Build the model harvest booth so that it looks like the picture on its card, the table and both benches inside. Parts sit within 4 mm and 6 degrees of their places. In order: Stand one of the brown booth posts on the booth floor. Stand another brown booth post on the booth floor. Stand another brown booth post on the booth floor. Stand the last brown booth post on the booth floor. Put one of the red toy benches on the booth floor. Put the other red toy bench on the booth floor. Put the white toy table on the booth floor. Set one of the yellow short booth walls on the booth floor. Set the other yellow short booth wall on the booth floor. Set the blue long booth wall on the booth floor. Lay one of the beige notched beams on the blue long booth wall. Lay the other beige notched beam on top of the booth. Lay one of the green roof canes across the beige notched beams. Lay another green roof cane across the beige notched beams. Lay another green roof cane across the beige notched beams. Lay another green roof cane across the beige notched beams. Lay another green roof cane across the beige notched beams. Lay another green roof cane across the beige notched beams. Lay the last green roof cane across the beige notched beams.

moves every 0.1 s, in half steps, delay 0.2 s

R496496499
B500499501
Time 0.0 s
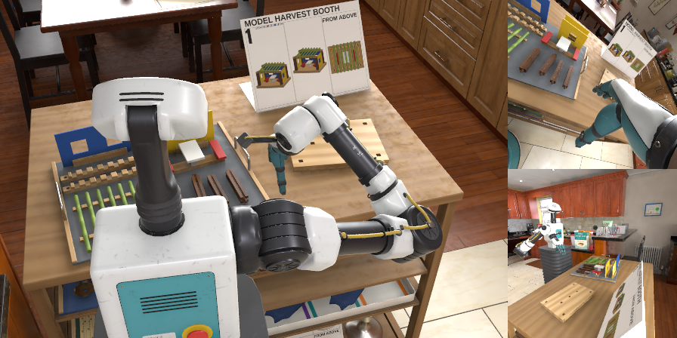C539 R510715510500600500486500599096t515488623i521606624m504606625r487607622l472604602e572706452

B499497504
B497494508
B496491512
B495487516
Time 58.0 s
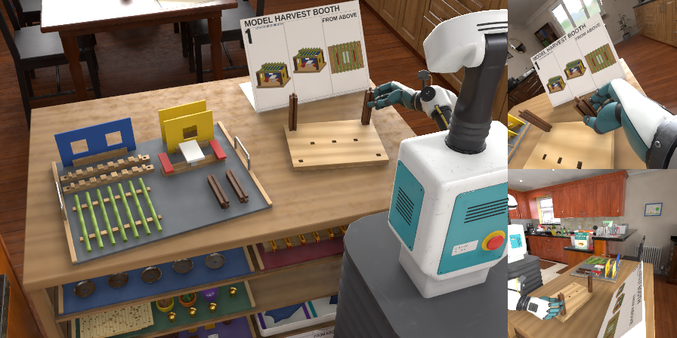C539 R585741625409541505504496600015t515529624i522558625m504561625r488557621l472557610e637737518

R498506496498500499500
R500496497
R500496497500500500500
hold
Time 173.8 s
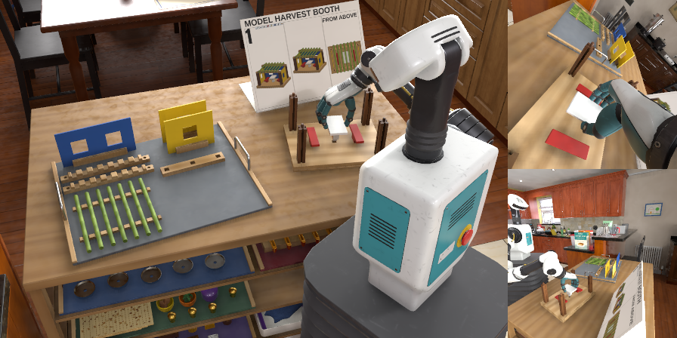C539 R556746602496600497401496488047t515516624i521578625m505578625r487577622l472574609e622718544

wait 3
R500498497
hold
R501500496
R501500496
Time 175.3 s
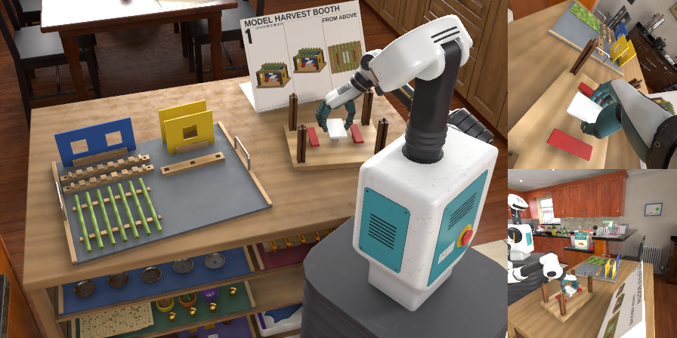C539 R556749602496600497401496488047t516516624i521578625m505578625r488577622l472574609e622719543

R500502497
R500504497
R500504497
R500496497
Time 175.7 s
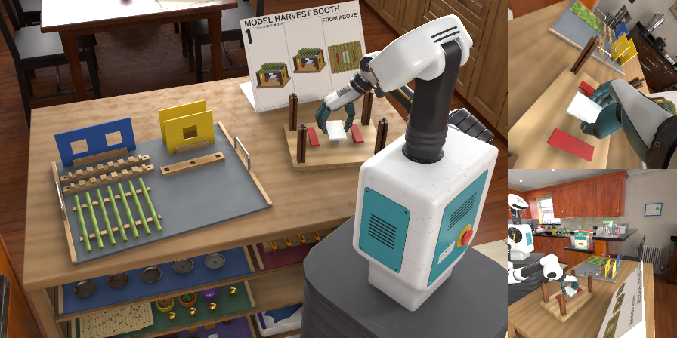C539 R556750602496600497401496488047t516516624i521578625m505577625r488577622l472574609e622720543

hold
hold
hold
hold
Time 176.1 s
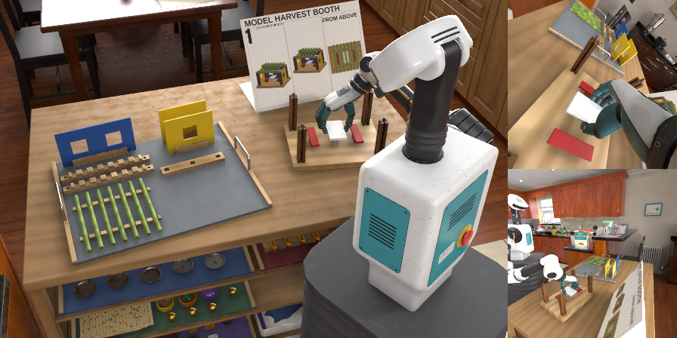C539 R556750602496600497401496488047t516516624i521578625m505577625r488577622l472574609e622720543

hold
Rt500515498i500492499m500496499r500498500
Rt500504500i500498500m500499500r500499500
Rt500499500i500501500m500501500r500501500l500501500
Rt500497500i500503500m500503500r500504500l500504500
Rt500495500i500505500m500505500r500507500l500507500
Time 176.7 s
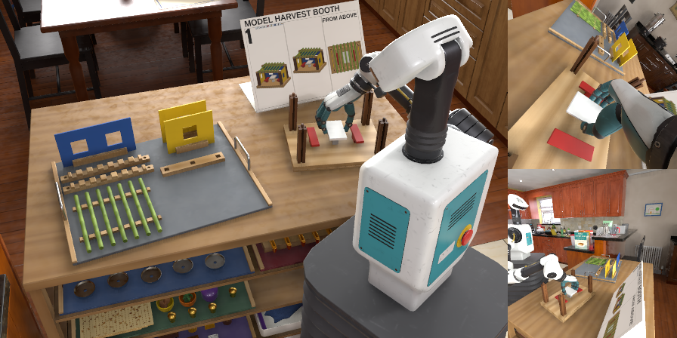C539 R556750602496600497401496488050t516514624i521579625m505579625r487578622l472574609e622720543

Rt500489500i500511500m500510500r500511500l501513500
Rt500492500i500508500m500508500r500508500
Rt500496500i500504500
hold
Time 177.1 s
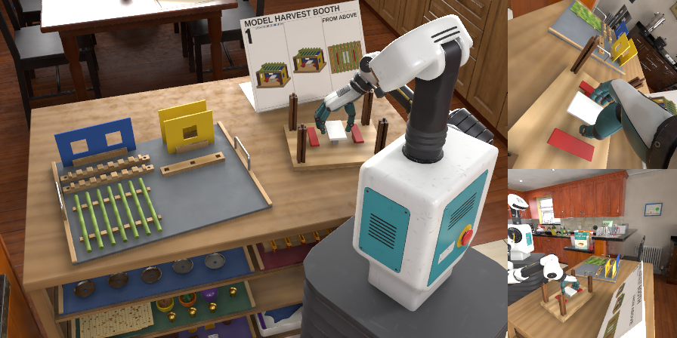C539 R556750602496600497401496488068t516505625i521588625m504587625r487588622l473587609e622720543

Rl500501500
hold
Rl499502500
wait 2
R500488497
R500478497
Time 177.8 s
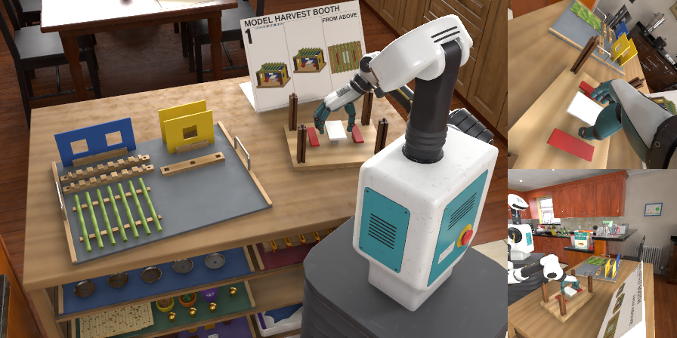C539 R556750602496600497401496488068t515505625i521588625m504589625r487589622l472589609e622720543

R500466497
R500458497
R500462497
R500474497
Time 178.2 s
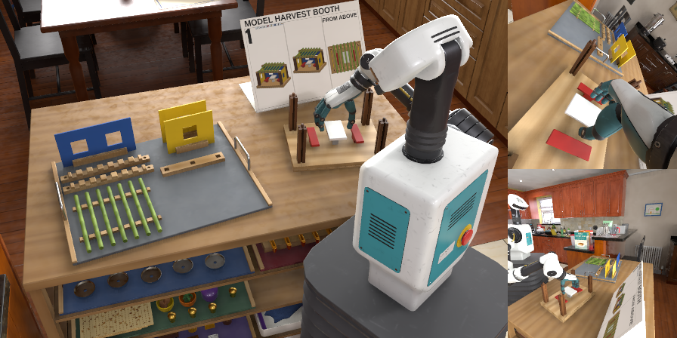C539 R556745602496600497401496489068t515505625i521588625m504589625r487589622l472589609e622717544

R500486497
hold
hold
R501494498
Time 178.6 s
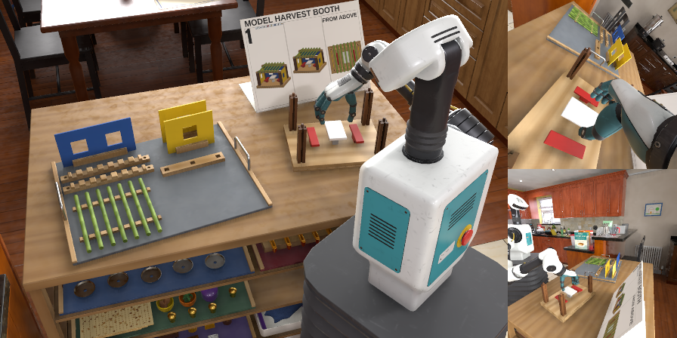C539 R556741602496600497401496488068t515505625i521588625m504589625r487589622l472589609e622716545

R502486497e502488501
R501472496e500474500
R501456496e498460499
R500446497e497454500
R500446497e496454502
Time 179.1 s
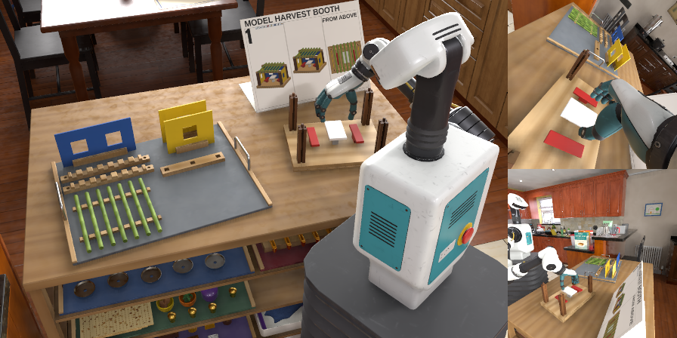C539 R556736602496600497401496488068t515505625i521588625m504589625r487589622l472589609e622711545

R500454497e496458499
R500458497e497458498
R500456497e497456498
R498456496e498456499
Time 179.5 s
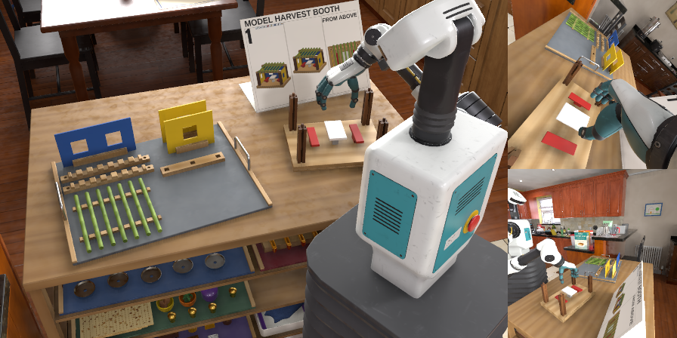C539 R556725602496600497401496489068t515505625i521588625m504589625r487589622l472589609e621702545

R498458496e498458499
R500464497e498460499
R500476497e500468497
R500488497
